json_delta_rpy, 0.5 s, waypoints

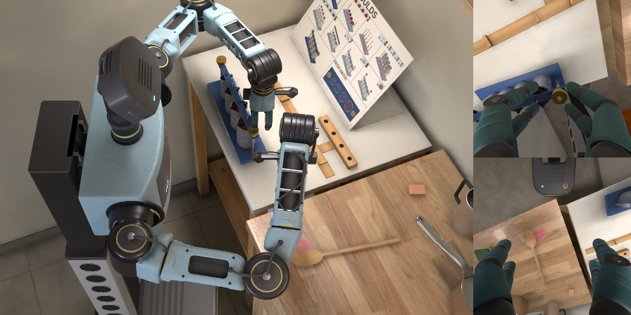R 412 -18 267, 0 0 -100, 0 100 0, 112, tips 19 -66 131, 19 66 131, -19 66 131, -19 -66 131. L 355 237 171, -1 0 -100, 0 -100 0, 38, tips 19 27 131, 19 -27 131, -19 -27 131, -19 27 131. Base. Camera 276 -747 1550, 1 53 -85, 100 -1 0

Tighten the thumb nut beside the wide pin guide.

{"right": {"position": {"x": -1.4, "y": 0.7, "z": 0.5}, "rotation": {"roll": 0.1, "pitch": -0.1, "yaw": 0.0}}, "left": {"position": {"x": 3.2, "y": -12.0, "z": -11.1}, "rotation": {"roll": -0.3, "pitch": -0.3, "yaw": -0.3}, "index": {"index_x": 0.0, "index_y": -0.1, "index_z": 0.0}, "middle": {"middle_x": 0.0, "middle_y": -0.1, "middle_z": -0.1}, "ring": {"ring_x": 0.0, "ring_y": -0.2, "ring_z": -0.8}}, "base": {"forward": 0.0, "left": -0.1, "turn_left": 0.0}}
